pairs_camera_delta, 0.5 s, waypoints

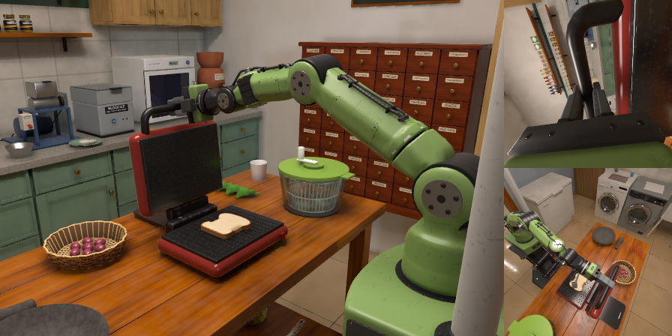R -214 -168 1154, -76 0 65, 15 97 17, 22. Camera 559, 0 -95 -30

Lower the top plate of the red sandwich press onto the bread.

position x=+97 y=+32 z=-75 rotation rx=-6.1 ry=+2.2 rz=-7.0 grip=-6
